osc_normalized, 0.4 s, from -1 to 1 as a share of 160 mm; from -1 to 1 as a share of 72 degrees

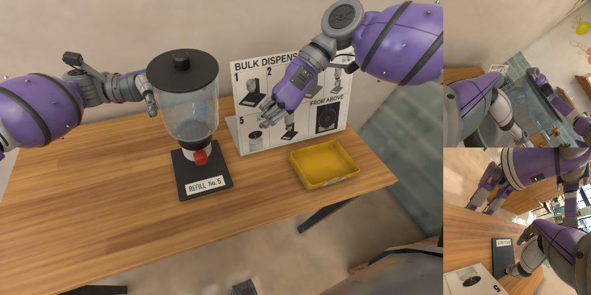R 403 -267 1019, 34 29 -89, -66 75 0, 33, tips 15 14 124, 15 80 125, 6 44 74, -10 40 66. L 450 -70 1110, -87 -50 0, -50 87 0, 96, tips 15 24 117, 21 -117 118, 4 -117 120, -12 -117 116. Base. Head -22 55. Camera 120 -28 1374, 54 -21 -82, -37 -93 0

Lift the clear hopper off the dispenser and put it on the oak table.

[0.000, 0.000, 0.000, 0.000, 0.000, 0.000, 0.30, 0.000, 0.000, 0.000, 0.000, 0.000, 0.000, 0.000, 0.000, 0.000, 0.000, 0.000, 0.000, -0.003, -0.005, -0.001, -0.001, -0.005, -0.006, -1.00, 0.000, -0.037, 0.023, 0.000, -0.036, -0.025, 0.000, -0.036, -0.027, -0.001, -0.019, -0.013, 0.000, 0.000, 0.000, 0.000, 0.000]
